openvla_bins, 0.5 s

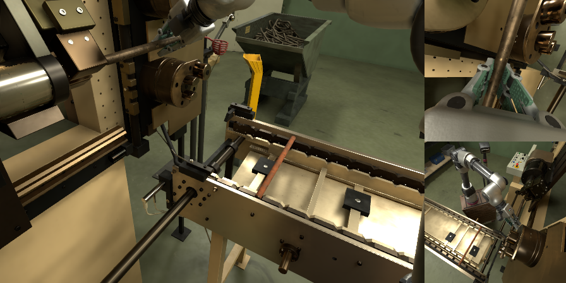R -117 -244 672, -63 17 76, 48 85 21, 17. Camera 1486, 6 -83 -55

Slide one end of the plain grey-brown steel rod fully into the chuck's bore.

119 135 116 128 128 128 0
